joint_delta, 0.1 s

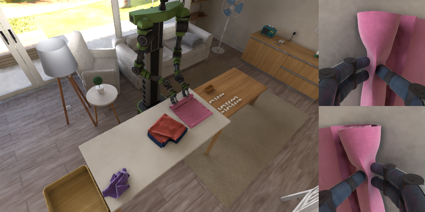R joints -28 -21 104 -59 -33 -114, 452 -131 811, 47 -2 -88, -88 3 -47, 6, tips 0 -18 146, 12 6 147, -12 5 148. L joints -38 -17 101 -62 -39 -107, 450 48 810, 46 0 -89, 89 0 46, 8, tips 0 14 147, 12 -11 147, -12 -10 148. Torso joints 672. Base. Camera 1259 -1083 2140, -49 45 -75, 63 78 5

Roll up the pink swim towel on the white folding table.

R532531523713432289494t500510497i500493497m500494497 L537528523694452308492t500491496i500506498m500507498 B500500500
